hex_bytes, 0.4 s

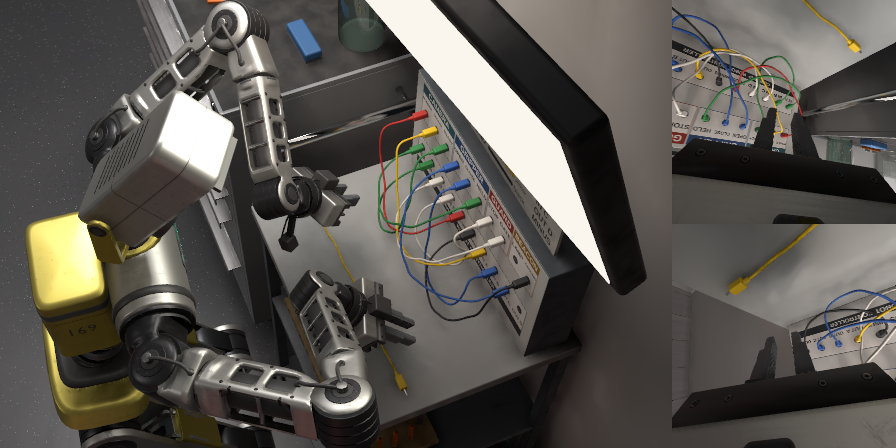R 106 1498 800, 75 66 2, -2 -1 100, 22. L 3 1405 1023, 54 67 51, -68 0 73, 22. Base. Camera 1603, -1 83 56, 100 1 0

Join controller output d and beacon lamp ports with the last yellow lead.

8FB7578B6AA480DA5DCD19D79D3A665537FE599CD1800800800
